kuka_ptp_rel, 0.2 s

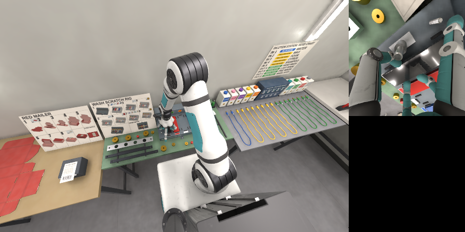R joints -14 36 122 0 23 105, 475 107 56, 0 0 -100, -1 -100 0, 46, tips 0 -31 133, 109 -36 132, 18 25 132, -18 25 133, -107 -35 133. Torso joints 756. Base. Head -14 54. Camera 13 170 872, 56 -15 -81, -25 -97 0

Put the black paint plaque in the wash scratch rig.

PTP_REL {A1 -0.09, A2 0.23, A3 -0.03, A4 0.01, A5 -0.19, A6 0.08}
GRIP(30.0)
